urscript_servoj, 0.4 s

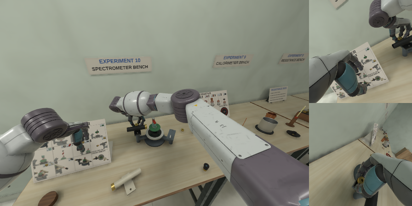R joints 99 3 -106 61 70 -100 134, 810 33 999, -1 0 -100, 26 -97 -1, 25, tips 21 33 152, 34 72 153, 9 85 155. L joints 45 58 -28 133 41 -100 61, 565 298 1116, 0 -1 -100, -96 -26 0, 52, tips 21 -22 153, 33 -94 154, 9 -95 154. Torso joints 549. Base. Head -9 29. Camera 146 -13 1556, 87 -13 -48, -15 -99 0
servoj([1.7342, 0.0550, -1.8536, 1.0709, 1.2171, -1.7530, 2.3332]) # right
rq_move(202) # right
set_thumb([0.021, 0.033, 0.152]) # right
set_index([0.034, 0.072, 0.153]) # right
set_middle([0.009, 0.085, 0.155]) # right
servoj([0.7928, 1.0107, -0.4830, 2.3268, 0.7225, -1.7431, 1.0725]) # left
rq_move(144) # left
set_thumb([0.021, -0.022, 0.153]) # left
set_index([0.033, -0.094, 0.154]) # left
set_middle([0.009, -0.095, 0.154]) # left
set_torso([0.549])
set_base([0.000, 0.000, 0.0000])
set_head([-0.1501, 0.5027])

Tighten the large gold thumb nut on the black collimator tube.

servoj([1.7222, 0.0338, -1.8356, 1.0249, 1.2459, -1.8153, 2.4012]) # right
rq_move(235) # right
set_thumb([0.025, 0.065, 0.141]) # right
set_index([0.031, 0.060, 0.148]) # right
set_middle([0.008, 0.068, 0.147]) # right
servoj([0.7925, 1.0125, -0.4807, 2.3346, 0.7236, -1.7465, 1.0766]) # left
rq_move(143) # left
set_thumb([0.021, -0.021, 0.153]) # left
set_base([0.000, 0.000, -0.0001])
set_head([-0.1518, 0.5028])
